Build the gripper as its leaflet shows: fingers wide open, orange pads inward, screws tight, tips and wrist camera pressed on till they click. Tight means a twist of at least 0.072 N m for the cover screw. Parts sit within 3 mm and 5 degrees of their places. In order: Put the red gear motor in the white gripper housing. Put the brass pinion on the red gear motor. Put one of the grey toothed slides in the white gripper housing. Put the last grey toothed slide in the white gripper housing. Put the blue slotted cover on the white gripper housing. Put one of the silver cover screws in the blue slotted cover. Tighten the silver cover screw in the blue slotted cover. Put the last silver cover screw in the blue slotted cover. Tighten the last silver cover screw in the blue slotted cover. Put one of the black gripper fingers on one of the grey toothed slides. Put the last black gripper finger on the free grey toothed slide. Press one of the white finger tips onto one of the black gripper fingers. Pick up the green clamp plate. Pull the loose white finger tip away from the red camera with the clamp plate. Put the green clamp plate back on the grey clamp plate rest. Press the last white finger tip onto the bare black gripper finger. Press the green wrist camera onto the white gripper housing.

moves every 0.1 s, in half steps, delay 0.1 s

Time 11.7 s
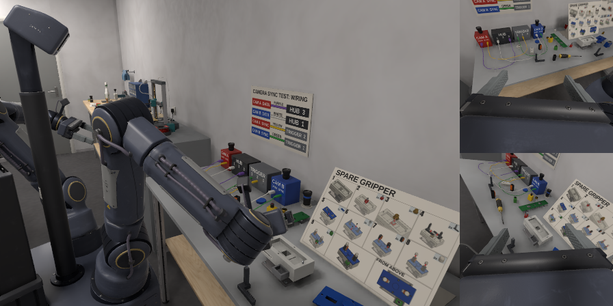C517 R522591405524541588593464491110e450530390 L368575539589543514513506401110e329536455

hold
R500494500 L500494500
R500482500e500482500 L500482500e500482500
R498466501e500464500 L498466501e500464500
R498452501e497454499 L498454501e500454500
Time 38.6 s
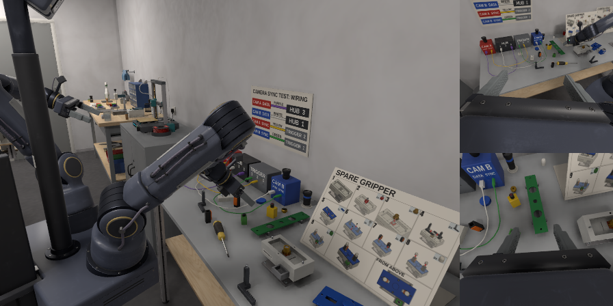C517 R516622496562573528541500409066e502537418 L369554539589544514513505401110e329514455

R428502582
R426504583500502500500
R428504580
R426506583499502503500e473534600
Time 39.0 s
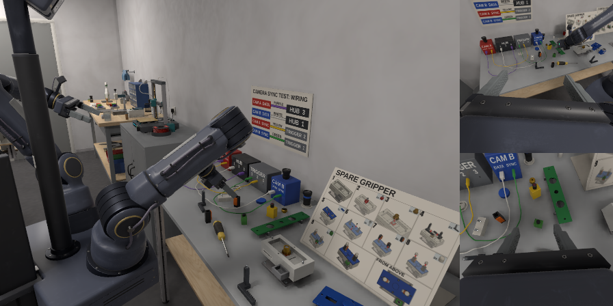C517 R501623514562574526539500408066e501543440 L368554539589544514513505401110e329514455

R428506582e467536595
R429508580501502502500e459536590
R429510580501502502500e451534587
R430514582501502502500e444538585
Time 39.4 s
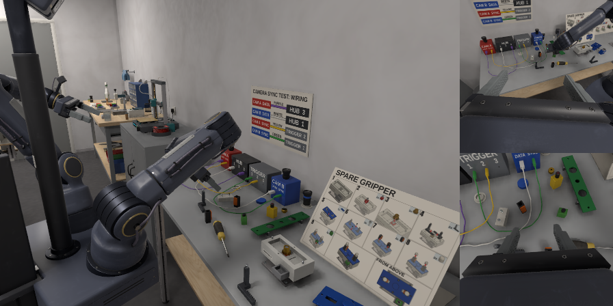C517 R486624532561575524537500407066e494550460 L368554539589544514513505401110e329514455

R433518583501504502500
R443526570
R455528557501502502500
R473528536
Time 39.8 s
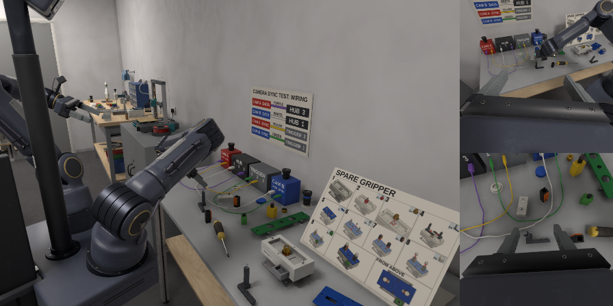C517 R472629549561576522535500406066e482558477 L368554540589543514513505401110e329515455

R485524518
R495514504
hold
hold
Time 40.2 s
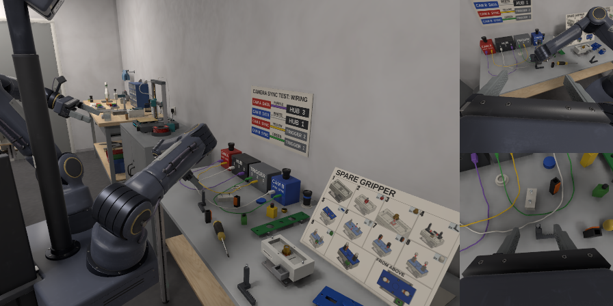C517 R468634554560577522534500406066e477563482 L368554540589543514513505401110e329515455

R501498497500500500500
hold
R501500497500500500462
R506508498
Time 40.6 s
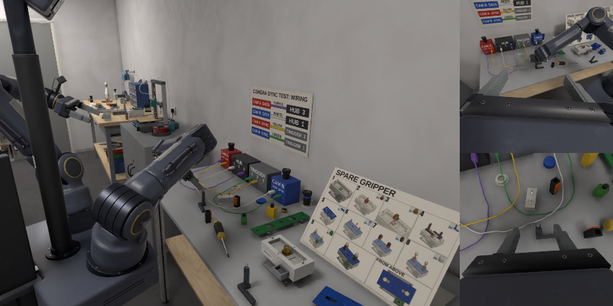C517 R468634554560577522535500406066e477563482 L368554540589543514512505401110e329515455

R513522500500498500500
R519536499
R519542499
R515538501
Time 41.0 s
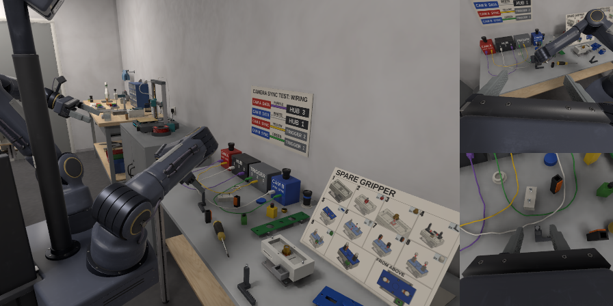C517 R471640555560577522535500406044e478565483 L368554540589543514512505401110e329515455

R509530501
R506522500
R504512499
hold
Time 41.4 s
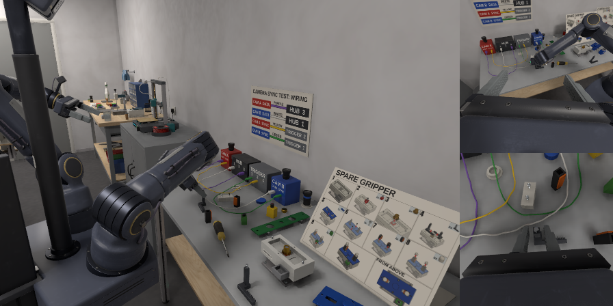C517 R472646555560577522535499406028e478569484 L368554540589543514513505401110e329515455

R501500497
hold
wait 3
R500496496
hold
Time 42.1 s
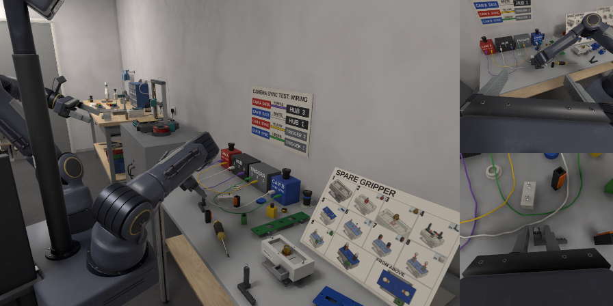C517 R473647555560577522535500406028e479570484 L368554540589543514512505401110e329515455

hold
hold
R501498497500500500472
hold
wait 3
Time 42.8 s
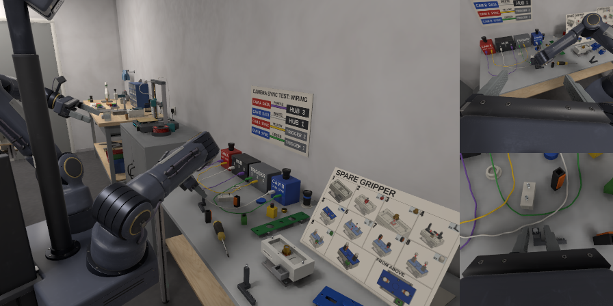C517 R473646555560577522535500406021e479569483 L368554540589543514512505401110e329515455

hold
hold
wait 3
R500478496
R502454493
